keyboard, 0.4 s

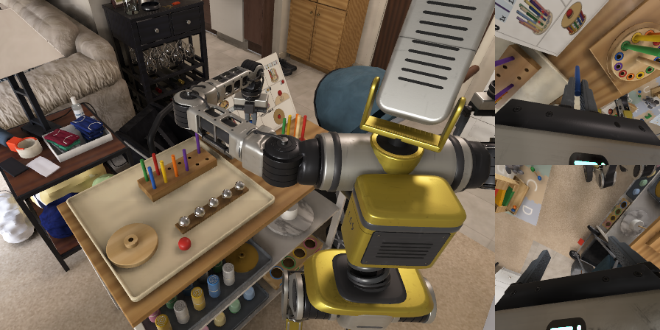R 664 564 761, 0 100 0, -100 0 3, 110. L 14 684 968, 0 100 -1, 98 0 -18, 11. Base. Camera 858, 0 67 74, 100 0 0

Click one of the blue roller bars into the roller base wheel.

L> d75 f1 w21 q3 x11
